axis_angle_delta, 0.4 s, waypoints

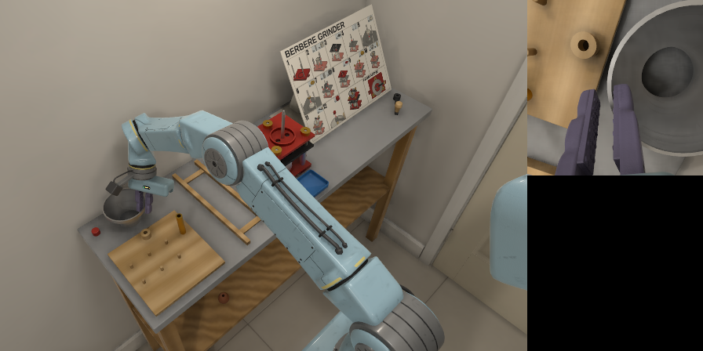R 702 107 867, -21 37 -91, 87 50 0, 13. Base. Camera 19 331 1705, 49 -46 -74, -69 -73 0

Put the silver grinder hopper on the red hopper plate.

position: 0.0 0.0 0.0; gripper: 0.0
base: 0.0 0.0 0.0
